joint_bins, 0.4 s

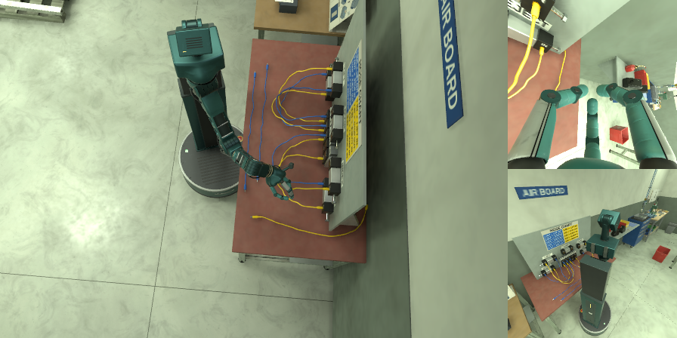R joints -17 32 107 42 -106 54, 597 265 331, 74 42 -52, 65 -63 43, 16, tips 0 -17 153, 14 8 152, -14 8 153. Torso joints 762. Base. Camera 973 -48 2122, -29 10 -95, 25 97 3

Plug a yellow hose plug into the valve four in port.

127 127 148 102 126 166 29 128 128 128 128 128 128 128 128 128 128 128 128 128
